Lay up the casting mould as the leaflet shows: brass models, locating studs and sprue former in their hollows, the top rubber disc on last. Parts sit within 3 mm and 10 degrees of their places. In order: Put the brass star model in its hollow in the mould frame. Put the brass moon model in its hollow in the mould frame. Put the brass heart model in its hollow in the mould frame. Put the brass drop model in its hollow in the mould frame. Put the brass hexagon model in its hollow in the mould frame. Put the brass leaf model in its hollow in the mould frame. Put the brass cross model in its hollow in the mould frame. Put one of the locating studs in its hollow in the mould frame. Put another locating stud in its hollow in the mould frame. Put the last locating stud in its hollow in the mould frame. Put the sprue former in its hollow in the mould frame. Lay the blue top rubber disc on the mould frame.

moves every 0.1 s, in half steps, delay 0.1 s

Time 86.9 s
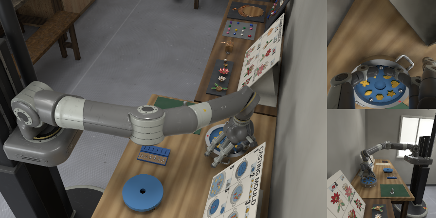C543 R569773473500600500407500462011t500481658i530612667m500515660r470608669e486683424

R500488500
R497474506497496500500t500495501i500502498m500506500r500503498
R484464524493486498500t500491500i500508494m500510500r500509494
R469466546490474496500t500492499i500511491m500509499r500512491
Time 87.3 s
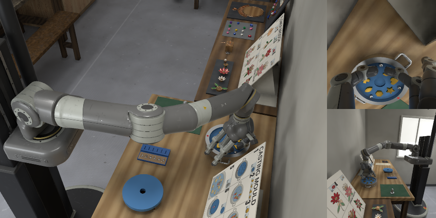C543 R568770474500600499408500460016t500479659i530611668m500518661r470609668e486681424

R456472570486460494500t500495499i500511492r500512491
R446476585482452493500i500508494r500508493e504468530
R440482591480448488500r500505496e504472530
R440488591483448486500i500501498r500503498e502474528
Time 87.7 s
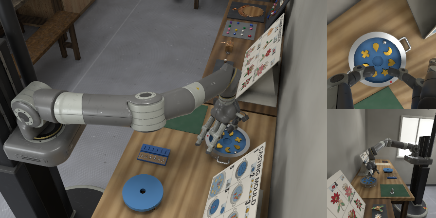C543 R558764490508599489425499434030t500472657i530624658m500525660r470622659e486673428

R440492588485448484500e504478533
R439494589485446484500i500501499e504480535
R439496589488446481500i500505496e504486533
R439498589490448481500i500505496e505494531
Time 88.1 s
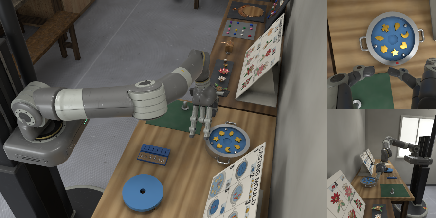C543 R545762510527595484458496409030t500472657i530621661m500526660r470625657e487668435

R440502588493448481500e505500528
R440502588495446480500e505504526
R439506587496446479500e505508523
R441508582499448479500e507518521
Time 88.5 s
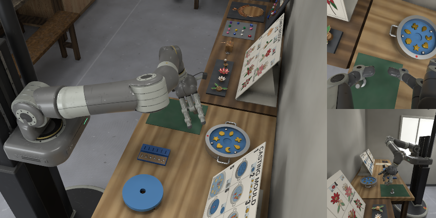C543 R532762530546589494497494400030t500472658i530624658m500526660r470625657e488668441

R451512570502456482500e507524513
R464514552503466486500e506522509
R478520529503480492500e506526503
R491524511e504522501
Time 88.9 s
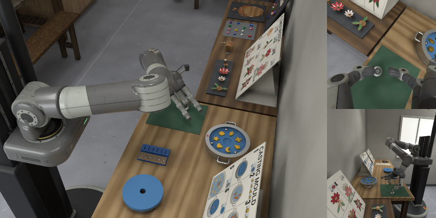C543 R523765544556582509527493404030t500472658i530623658m500526660r470625657e489671446

R499518501
hold
hold
hold
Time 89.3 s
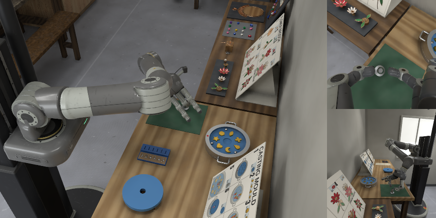C543 R522768545557582510528493404030t500472658i530623658m500526660r470625657e490674446

R501510501500498500500
R501522501
R501530501
R501532499e504526501
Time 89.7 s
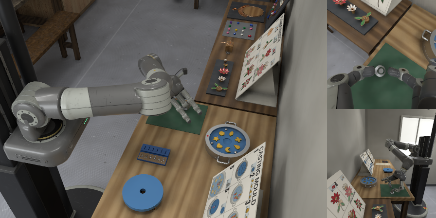C543 R523771545557582511529493404030t500472658i530623658m500526660r470625657e490676447

R500524500
R500516500
R500508500
hold
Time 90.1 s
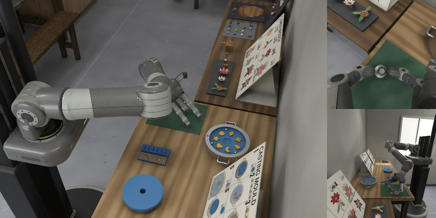C543 R523776545557582511529493404030t500472658i530623658m500526660r470625657e491680447

hold
Rt500504500m500496500
Rt500505500m500495500
hold
Rt500504500m500495500
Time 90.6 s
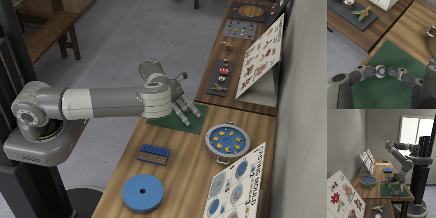C543 R523776545557582511529493404024t500475657i530623658m500522660r470625657e491680447

Rm500495500
Rt500503500m500495500
Rt500503500m500500501
Rt500500499i500501499m500498499
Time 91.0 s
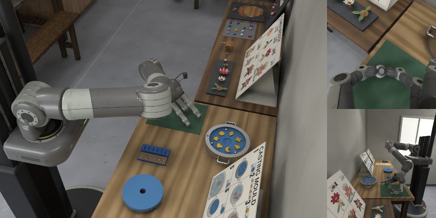C543 R523776545557582511529493404017t500478658i530623658m500518661r470625657e491680447

Rt500500499i500498502m500497498r500497503
Ri500495504r500494505
Rt500502499i500495504m500495498r500493506
Ri500496504m500496499r500494505
Ri500499501r500494504
